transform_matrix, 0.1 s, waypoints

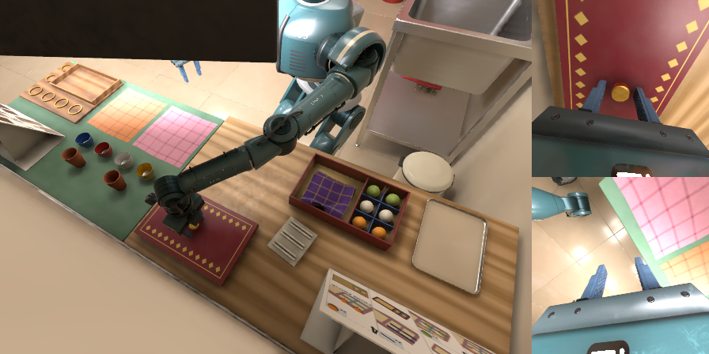R 361 -304 111, -1 0 -100, 100 7 -1, 50. L 654 236 41, 0 1 -100, -90 -43 0, 50. Base. Camera 628 627 785, -28 -46 -85, -81 58 -5
right matrix: -0.074 0.997 -0.008 0.361 0.997 0.074 -0.003 -0.304 -0.003 -0.008 -1.000 0.111; gripper: 0.050
left matrix: 0.427 -0.904 -0.001 0.654 -0.904 -0.427 0.008 0.236 -0.007 -0.003 -1.000 0.041; gripper: 0.050
base: 0.000 0.000 0.000

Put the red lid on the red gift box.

right matrix: -0.074 0.997 -0.008 0.362 0.997 0.074 -0.003 -0.304 -0.003 -0.008 -1.000 0.110
left matrix: 0.427 -0.904 0.000 0.654 -0.904 -0.427 0.008 0.235 -0.007 -0.003 -1.000 0.038
